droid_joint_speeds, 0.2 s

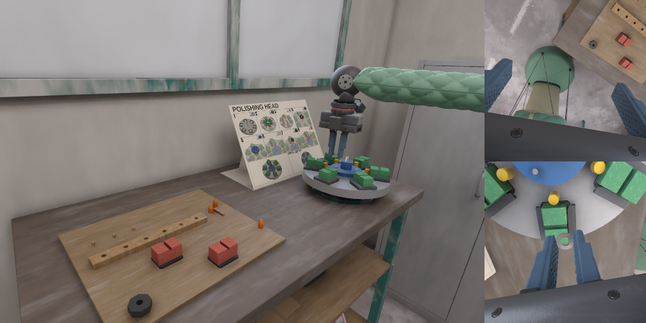R joints 87 116 -85 118 93 -92 106, 373 -770 158, 0 1 -100, -97 25 0, 18. L joints 118 25 -80 98 -61 107 -100, 637 -24 532, 0 0 -100, 0 -100 0, 110. Torso joints 640. Camera 272 71 401, 42 -84 -33, -89 -45 4

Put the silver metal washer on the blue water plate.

[0.03, 0.07, 0.09, -0.45, 0.02, -0.13, -0.52, 0.93, 0.00, 0.00, 0.00, 0.01, 0.00, 0.00, 0.00, 0.00, 0.004]
